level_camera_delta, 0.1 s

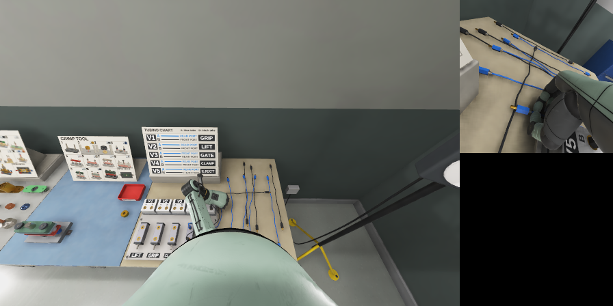R -57 905 404, 3 99 15, 99 -1 -15, 0, tips 23 44 129, 25 62 131, 8 53 90, -13 49 79. Base. Head 0 49. Camera 903, 0 75 66, 100 0 0

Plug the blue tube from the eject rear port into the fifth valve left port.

R501502499500500500501t501517490i503484489m500499496r500500496 B500500500
